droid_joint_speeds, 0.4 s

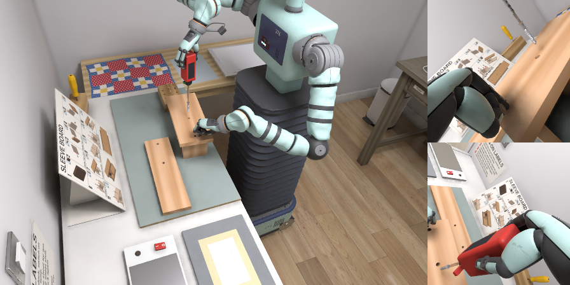R joints 94 41 -64 113 100 -104 103, 424 9 1224, 2 -3 -100, 93 37 0, 34, tips 19 13 104, 15 61 105, 2 59 105. L joints 8 32 -19 121 55 -65 22, 425 136 989, 23 -27 -94, -79 50 -34, 0, tips 18 -37 68, 14 -40 105, 5 -37 62. Torso joints 367. Base. Camera 800 982 1867, -33 -63 -70, -91 41 5

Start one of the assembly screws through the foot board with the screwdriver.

[0.02, -0.10, -0.04, -0.07, -0.05, 0.01, 0.03, 0.76, 0.000, 0.000, 0.000, 0.000, 0.000, 0.000, 0.000, 0.000, 0.000, 0.00, 0.00, 0.00, 0.00, 0.00, 0.00, 0.00, 1.00, 0.000, 0.000, 0.000, 0.000, 0.000, 0.000, 0.000, 0.000, 0.000, 0.000, 0.000, 0.000, 0.000]
